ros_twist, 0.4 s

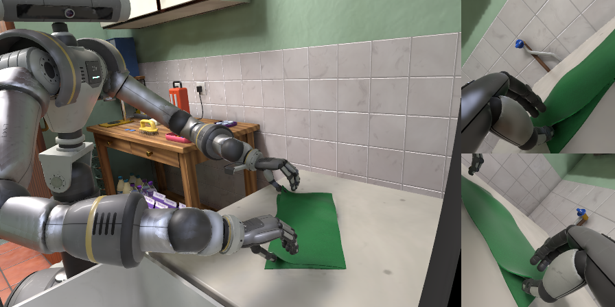R 608 -386 875, 45 22 -87, 79 37 50, 20, tips 13 23 104, 17 56 106, 4 55 105, -11 55 103, -24 58 92. L 674 -94 875, 47 -29 -83, -71 44 -55, 20, tips 12 -23 104, 17 -55 106, 3 -56 105, -11 -55 103, -23 -62 93. Camera 551 -937 1239, -3 96 -28, 100 1 -9

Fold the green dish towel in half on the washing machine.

right_twist: {linear: {x: -0.009, y: -0.005, z: 0.000}, angular: {x: 0.00, y: 0.00, z: 0.00}}
right_gripper: {position: 0.028}
right_thumb: {thumb_x: 0.000, thumb_y: 0.000, thumb_z: 0.000}
right_index: {index_x: -0.002, index_y: -0.003, index_z: 0.000}
right_middle: {middle_x: 0.000, middle_y: 0.000, middle_z: 0.000}
right_ring: {ring_x: 0.002, ring_y: 0.008, ring_z: -0.002}
right_little: {little_x: 0.002, little_y: 0.004, little_z: -0.002}
left_twist: {linear: {x: -0.005, y: 0.009, z: 0.002}, angular: {x: 0.00, y: 0.00, z: 0.00}}
left_gripper: {position: 0.027}
left_thumb: {thumb_x: 0.000, thumb_y: -0.002, thumb_z: 0.003}
left_index: {index_x: 0.000, index_y: 0.000, index_z: 0.000}
left_middle: {middle_x: 0.000, middle_y: 0.000, middle_z: 0.000}
left_ring: {ring_x: 0.002, ring_y: -0.007, ring_z: -0.001}
left_little: {little_x: 0.000, little_y: 0.003, little_z: -0.002}
